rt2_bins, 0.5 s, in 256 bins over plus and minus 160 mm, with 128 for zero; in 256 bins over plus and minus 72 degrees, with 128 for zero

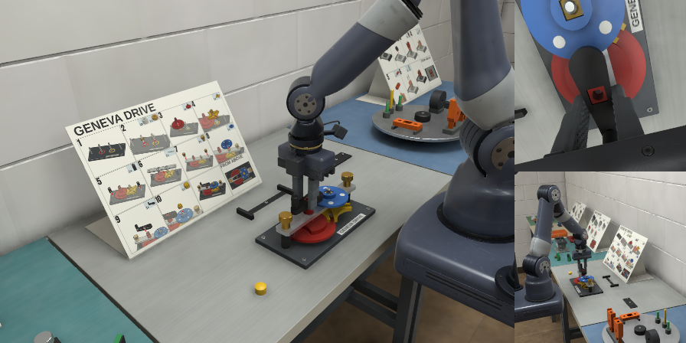R 347 204 943, 0 0 -100, -100 0 0, 25. Base. Camera -114 807 1406, 63 -63 -46, -72 -69 -4

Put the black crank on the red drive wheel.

0 126 129 128 128 128 128 255 128 128 128
